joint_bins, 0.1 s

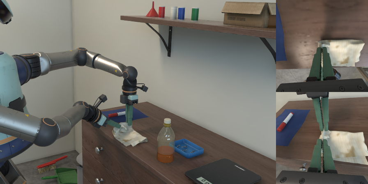R joints 62 -22 -93 69 -162 44 68, 402 343 47, 47 71 -52, 75 -63 -18, 4. L joints 94 67 -102 93 -88 81 74, 446 389 48, 1 -1 -100, 75 -66 1, 3. Torso joints 305. Camera 727 -935 581, -17 95 -28, 98 19 3

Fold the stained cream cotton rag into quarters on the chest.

138 125 114 127 127 125 150 19 127 129 128 127 130 128 126 18 128
